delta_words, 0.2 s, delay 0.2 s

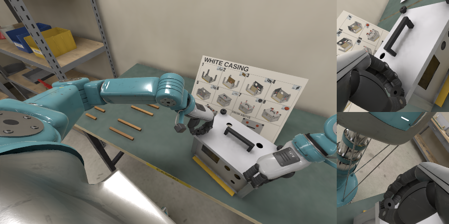R 254 435 149, 1 100 0, -99 1 -12, 16, tips 16 30 124, 24 61 125, 6 62 124. L 106 436 319, -2 100 0, -95 -1 -30, 16, tips 15 -31 124, 24 -62 124, 5 -62 123. Base. Head 39 47. Camera 1442, 0 73 69, 100 0 0

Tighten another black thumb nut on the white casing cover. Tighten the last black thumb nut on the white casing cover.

R down 1 away 1 tipaway 1 cw 47 close 15t501517495i499495498m500493497 L up 1 tipnear 1 cw 47 tipright 1 close 15t501475490i498510496m500509496 B500500500 E500500
